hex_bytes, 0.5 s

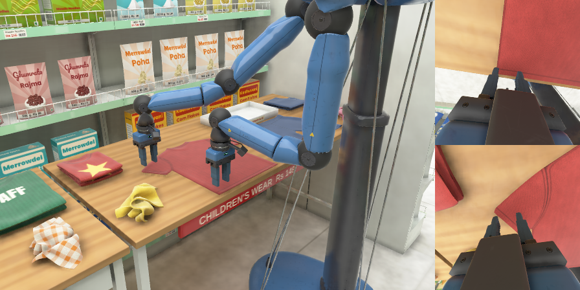R -274 608 1265, 0 100 0, 72 0 70, 37. L 4 610 1106, 0 100 0, 72 0 69, 38. Base. Camera 1454, -1 40 92, 100 1 0

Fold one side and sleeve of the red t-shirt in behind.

80E80388C80080080099E7FC7EF88C80080080097B800800800
